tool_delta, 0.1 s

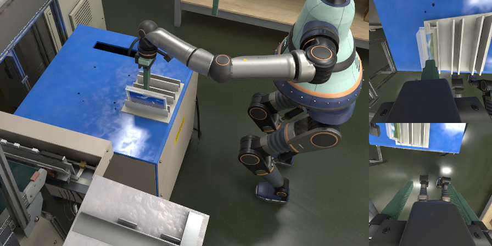R 141 759 1060, 0 100 0, 28 0 96, 80. L -104 1028 922, -6 98 -19, 28 20 94, 0. Camera 1172, 3 81 59, 100 -4 0

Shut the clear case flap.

R500500500 L500496500495500500500
